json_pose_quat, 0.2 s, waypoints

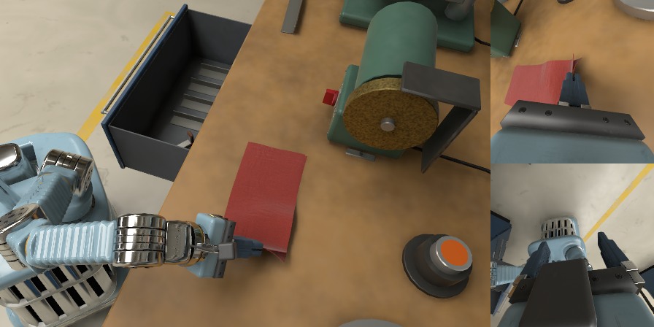R 425 -203 941, 0 0 -100, 0 -100 0, 94. L 547 510 927, 18 77 -62, 65 -56 -51, 3. Camera 733 367 1574, -46 28 -84, 45 89 4
{"right": {"position": [0.425, -0.203, 0.941], "rotation": [0.000, -1.000, 0.000, 0.001], "gripper": 0.094}, "left": {"position": [0.547, 0.510, 0.927], "rotation": [0.374, -0.855, -0.278, -0.227], "gripper": 0.003}}

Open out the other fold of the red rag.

{"right": {"position": [0.424, -0.203, 0.941]}, "left": {"position": [0.553, 0.505, 0.916], "rotation": [0.387, -0.855, -0.271, -0.216], "gripper": 0.000}}
